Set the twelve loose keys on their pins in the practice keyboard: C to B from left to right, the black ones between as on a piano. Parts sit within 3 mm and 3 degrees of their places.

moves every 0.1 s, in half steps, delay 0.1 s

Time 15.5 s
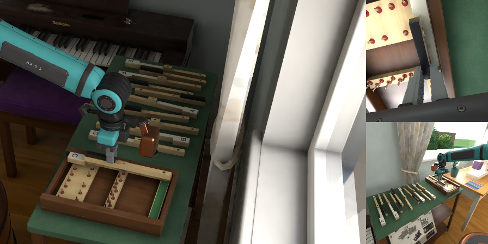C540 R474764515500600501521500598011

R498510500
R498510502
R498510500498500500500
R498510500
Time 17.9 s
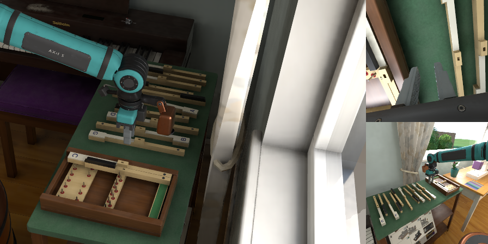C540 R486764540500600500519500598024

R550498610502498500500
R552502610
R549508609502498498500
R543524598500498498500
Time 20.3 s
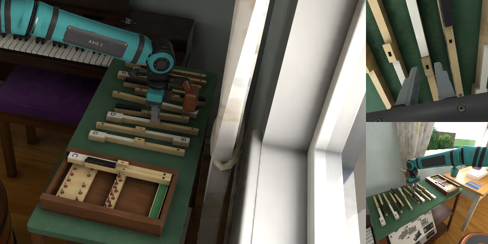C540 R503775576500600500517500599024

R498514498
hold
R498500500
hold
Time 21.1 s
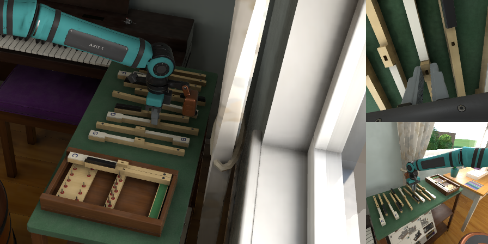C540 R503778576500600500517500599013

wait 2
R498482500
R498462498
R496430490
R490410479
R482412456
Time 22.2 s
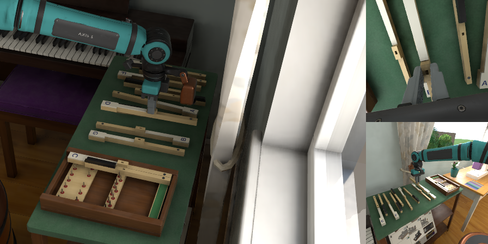C540 R499759564500600500518500598013

R456496380
R458498380498504500500
R457498380
R457498380
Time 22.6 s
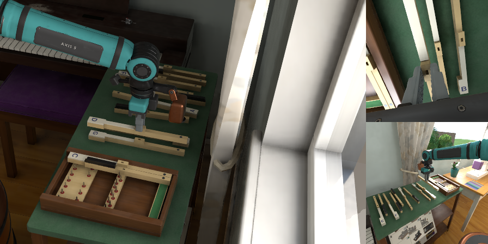C540 R491759541500600500519500598013

R456498382500502500500
R460496394
R466500411498502498500
R477506437
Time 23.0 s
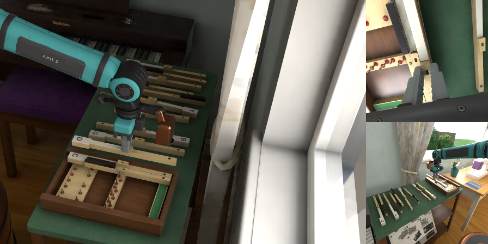C540 R483759519500600501521499598013

R485510460
R492508481
hold
hold
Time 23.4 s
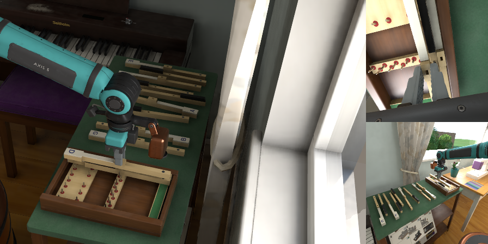C540 R480761510500600500521500598013

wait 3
R498498502
hold
hold
R498498502
R497500503
R497504503
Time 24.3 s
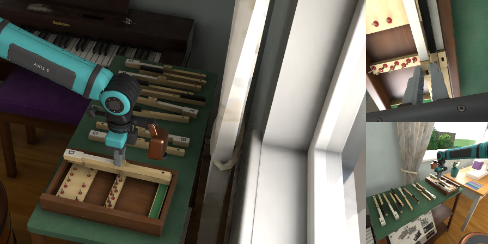C540 R480761510500600500521500598013

R498508502
R498510502
R498510502
R498510500
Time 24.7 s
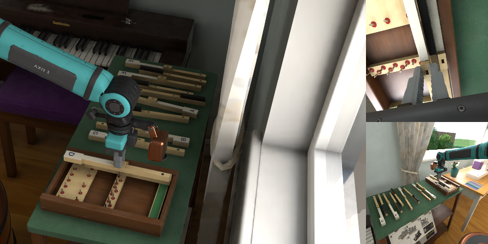C540 R480763510500600500521500598013

R498510500
R498510500
R498510502
R498510502
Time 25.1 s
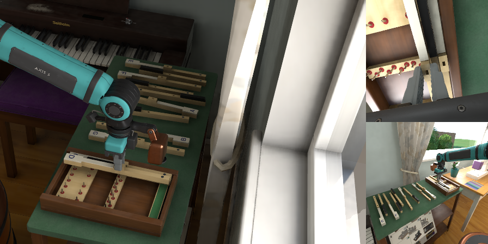C540 R480765510500600500521500598013

R498510502
R498510500
R498510500
R498510502
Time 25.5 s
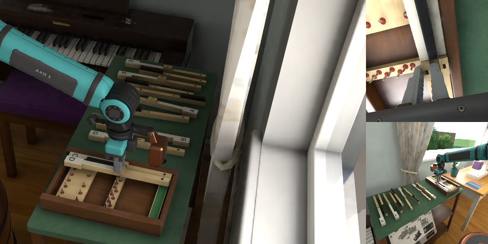C540 R480768510500600500521500598013

R498508502
R498502502500500500500
hold
hold
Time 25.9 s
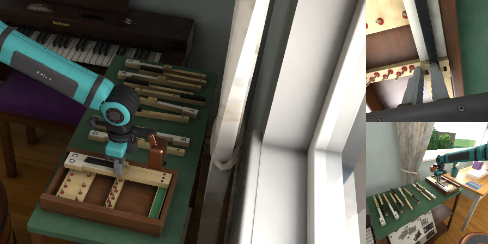C540 R480770510500600500521500598013

R498498500500500500514
R498498500500500500505
hold
hold
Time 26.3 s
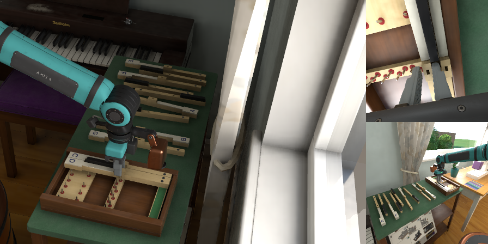C540 R480770510500600500521500598018

R497496503
R497484503
R499470504500500500505
R501464514
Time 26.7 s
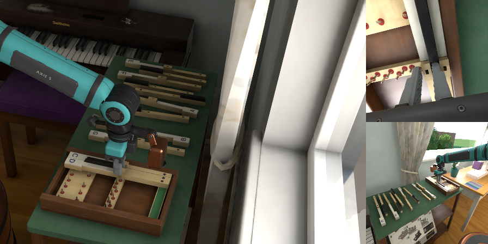C540 R480768510500600500521500598021

R502470528
R503482553500498500500
R504490575
R507494599500496500500
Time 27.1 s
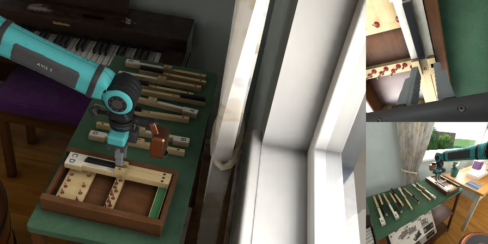C540 R480764515500600500521500598023

R509496613
R510498620500496500500
R511498622502496500500
R511498622502496500500
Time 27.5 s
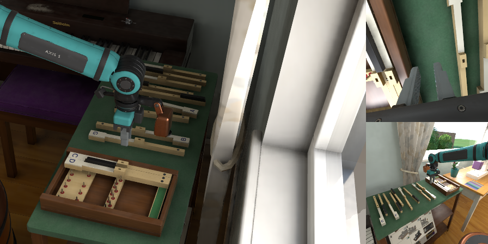C540 R483764538499600499518501598023

R510496622502496500500
R509498624500496500500
R511498624502496498500
R511502622502496500500
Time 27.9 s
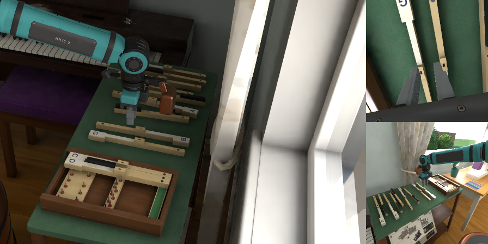C540 R485764561499600499516501599023

R510508618502496500500
R509524606
R509536592502498500500
R507538564502498500500
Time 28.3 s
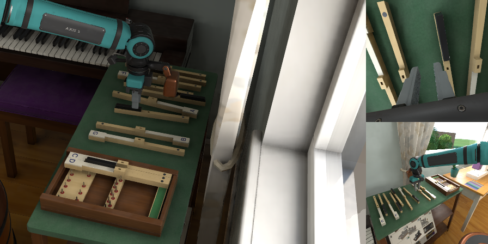C540 R487767582500600499513501599023

R504530542
R501516520
hold
hold
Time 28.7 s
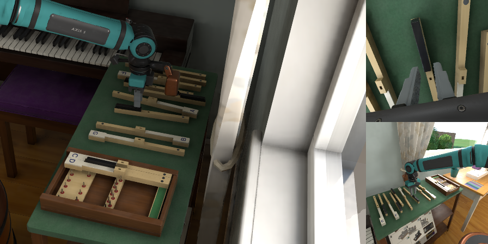C540 R488772590500600500512500599023

hold
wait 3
R498498496
hold
hold
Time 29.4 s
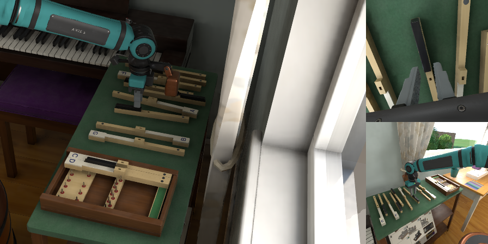C540 R488772590500600500513500599023

hold
R500504500
R500512500
R500522500
R498524498
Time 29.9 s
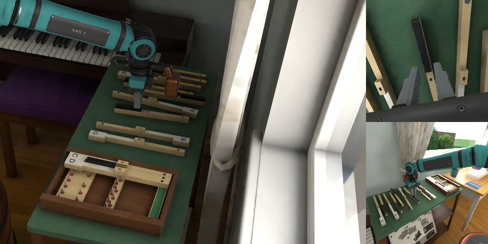C540 R488773590500600500513500599023

R498520498
R498512498
R498504500
R498500500
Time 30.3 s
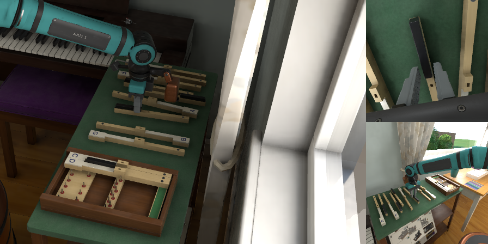C540 R488778589500600500513500599023

hold
R498498500500500500477
hold
hold
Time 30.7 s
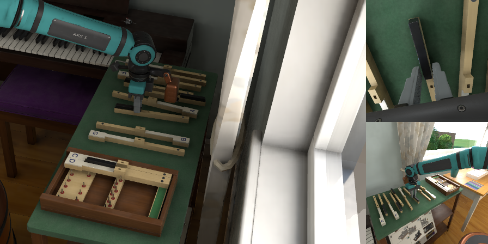C540 R488778590500600500513500599012

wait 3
R500480498
R500460496
R497430488
R493410477
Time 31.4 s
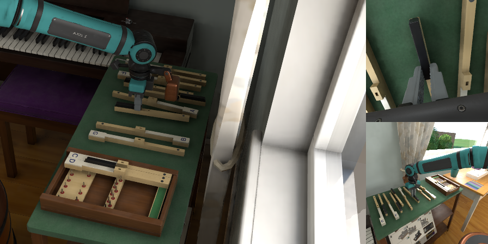C540 R488775589499600500513500599011

R488412453
R485432429500502500500
R480462402500504500500
R477482386
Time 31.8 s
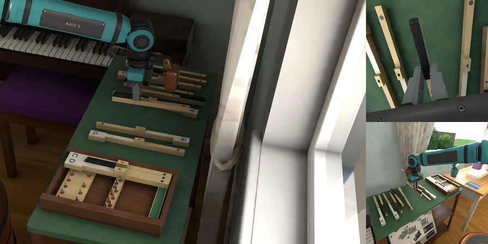C540 R487762584500600500513500599011

R475494376498504498500
R474498372498504498500
R475498372498504500500
R474498373498504500500
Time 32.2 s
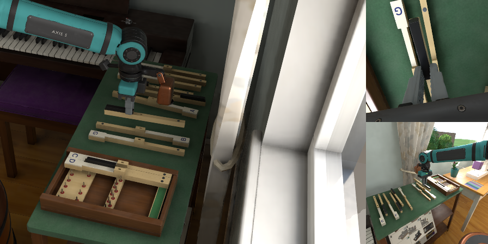C540 R482759559500600501516499599011

R475500372498504500500
R474498373498504498500
R473498373498504500500
R473498377498504500500
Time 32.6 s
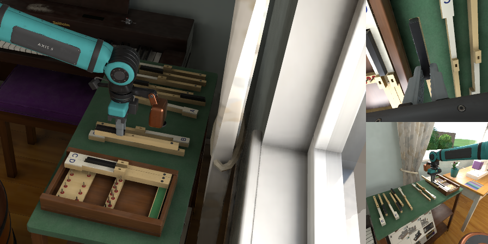C540 R478759535500600501518499598011

R476498388
R479500406
R486506433498502500500
R491512457
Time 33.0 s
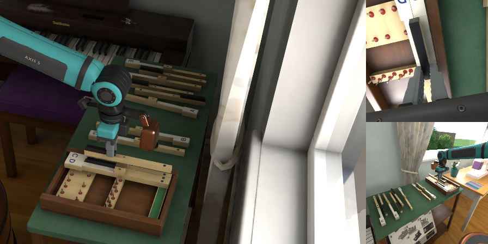C540 R473759514500600501520499598011

R496510480
R496502493
R496496501500500498500
hold
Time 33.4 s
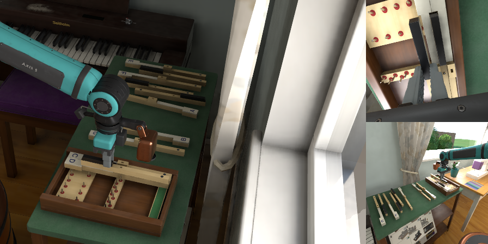C540 R472761508499600500521500598011

hold
hold
hold
R498498502
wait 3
R498498502
R498500502
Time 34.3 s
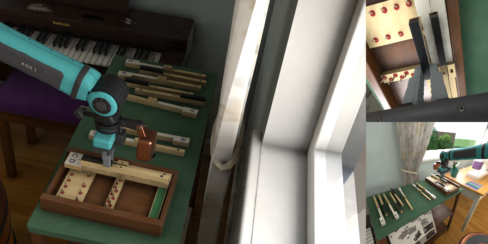C540 R472761508500600500521500598011

R498504502
R498508500
R498510500
R498510500
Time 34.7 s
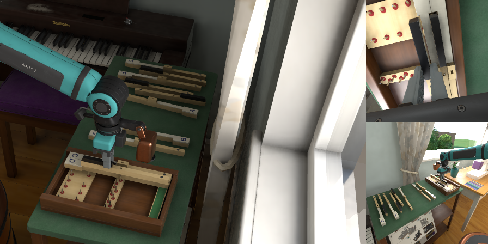C540 R472762508500600500521500598011

R498510502
R498510502
R498510502
R498510500
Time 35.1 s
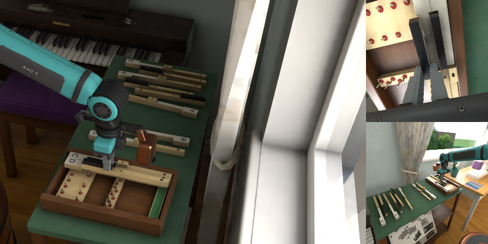C540 R472765508500600500521500598011

R498510500
R498510502
R497510503
R497510503
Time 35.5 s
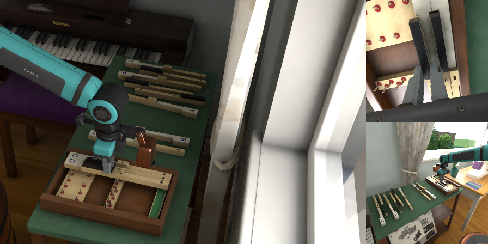C540 R473767508500600500521500598011

R496510501
R498508500
hold
hold
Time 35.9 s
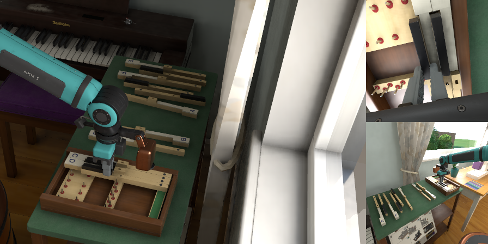C540 R472770508500600500521500598011

R498496502
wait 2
R498498502500500500515
R498498502500500500505
hold
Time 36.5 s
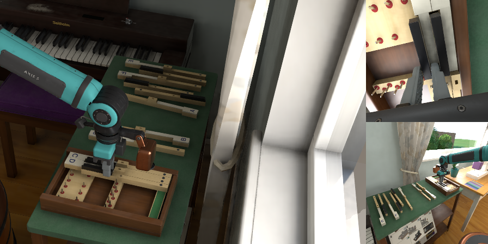C540 R472770509500600500521500598015

hold
R498490500
R498474500
R500464508500500500508
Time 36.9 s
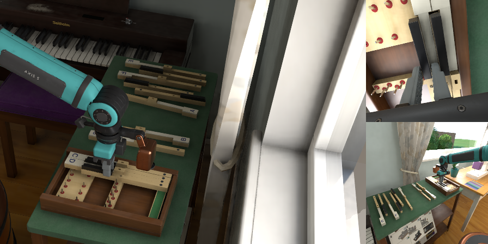C540 R472769509500600500521500598016

R504466526
R510478549
R518488574
R525494597
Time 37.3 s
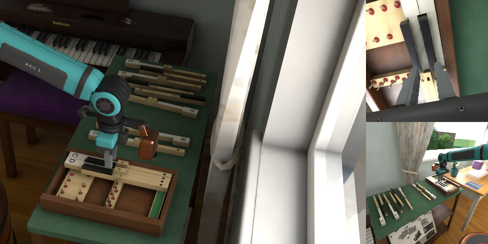C540 R474764514499600500521500598024

R529496615
R531498624
R531498626
R531498626502498498500
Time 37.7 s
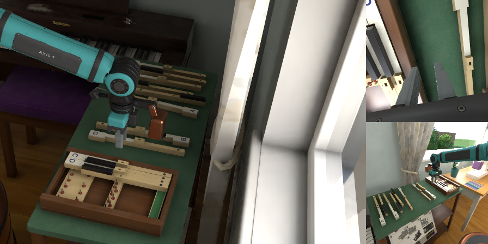C540 R480764535499600500521500598024

R533498626
R533498628
R533498628
R533498628
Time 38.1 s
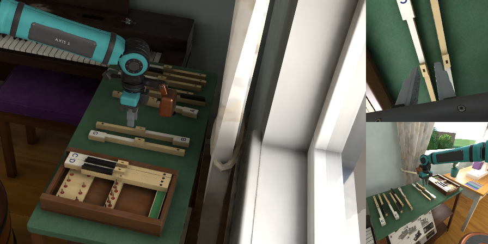C540 R486764559500600500520500598024

R532498626
R532498626500498500500
R532498626
R534498626
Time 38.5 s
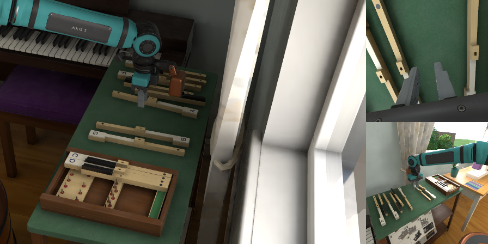C540 R492764583500600499520501598024

R533498626
R533498626
R533498626
R533498624
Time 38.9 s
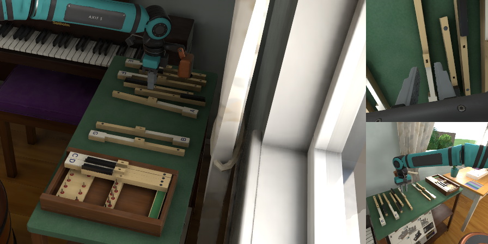C540 R499764607500600499519501598024

R533498624502498500500
R533498624
R532502624
R530512616
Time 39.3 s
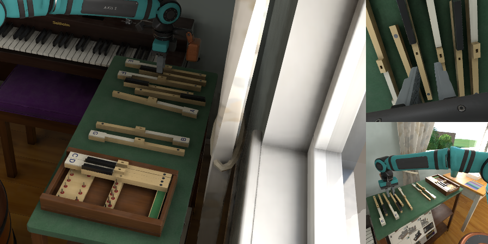C540 R505764631500600499518501598024

R528530605
R521540581
R515538556
R506524531
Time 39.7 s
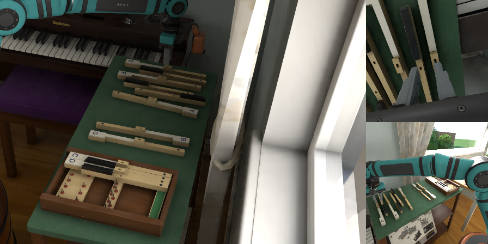C540 R511770650500600499518501598024

R502510512502500500500
R500500502
hold
hold
hold
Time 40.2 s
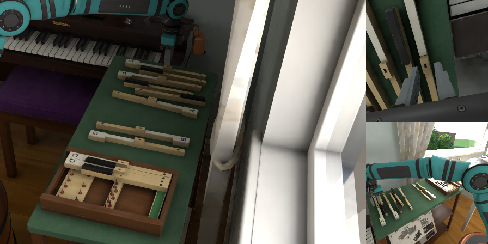C540 R511772653500600500518500598024

hold
R499496496
R499496494
hold
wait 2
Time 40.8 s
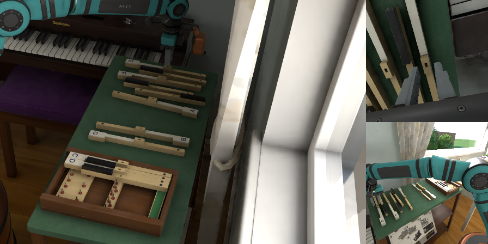C540 R511772652500600500518500598024

R497504496
R497512496
R497520496
R499524496
R499520496
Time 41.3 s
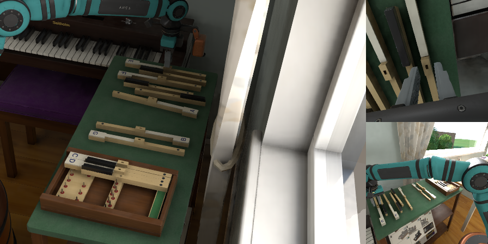C540 R511775652500600500518500598024

R500512498
R498504498
hold
hold
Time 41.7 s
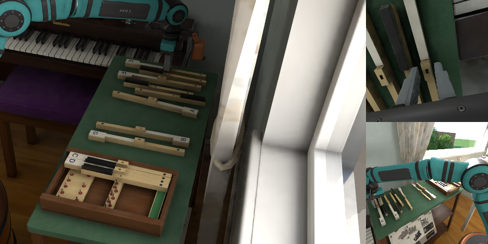C540 R511778652500600500518500598024

R500496498500500500476
hold
hold
hold
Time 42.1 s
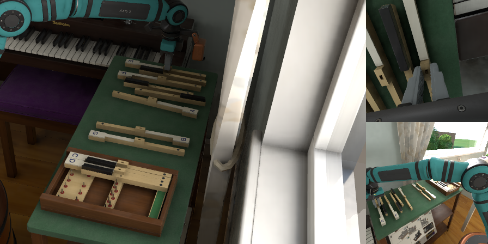C540 R511778652500600500518500598013

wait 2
R498482498
R497462496
R496430489
R494408477
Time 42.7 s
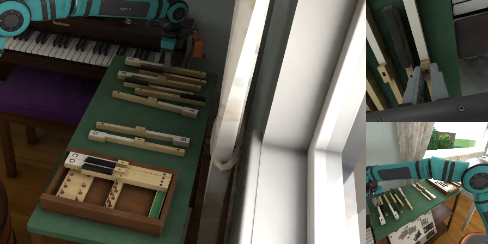C540 R511774652500600500518500598013

R489410453
R483428430
R478460404
R475480389
